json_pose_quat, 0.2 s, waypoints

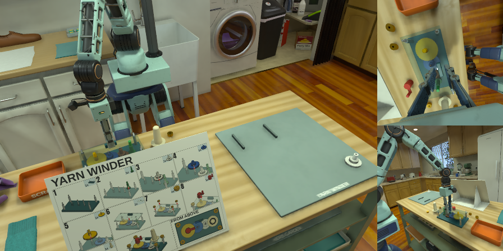R 430 -187 94, 0 0 -100, -100 -8 0, 28. Base. Camera 1272 -154 740, -75 25 -61, 36 93 -6
{"arm": {"position": [0.430, -0.187, 0.094], "rotation": [0.000, 0.735, -0.679, 0.000], "gripper": 0.028}, "base": [0.000, 0.000, 0.000]}

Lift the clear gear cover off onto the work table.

{"arm": {"position": [0.430, -0.186, 0.089], "rotation": [0.000, 0.735, -0.678, 0.001]}}
